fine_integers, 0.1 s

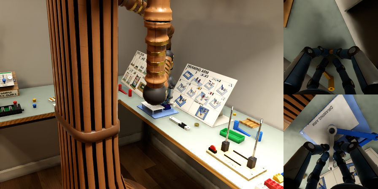R 437 70 76, 1 2 -100, 100 2 1, 19, tips 0 -18 178, 21 2 179, 2 21 178, -17 -1 178. L 762 438 44, 0 0 -100, -100 -5 0, 24, tips 0 22 179, 22 0 179, 0 -22 179, -22 0 179. Base. Camera -525 -964 652, 57 74 -36, 80 -59 4
43659,7037,7650,-21949,-22377,-408,1890,0,-1768,17835,2130,202,17874,207,2082,17792,-1726,-146,17754,76194,43752,4411,-22741,21669,-25,2445,0,2206,17913,2157,-30,17879,-3,-2199,17894,-2155,-27,17876,0,0,0

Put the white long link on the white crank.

43667,7025,7617,-21960,-22376,-410,417,0,-1258,17587,1379,28,17518,63,1460,17512,-1212,-1,17487,76161,43746,4026,-22741,21669,-23,2456,0,2212,17913,2196,-41,17897,-3,-2237,17911,-2193,-38,17893,-1,10,5
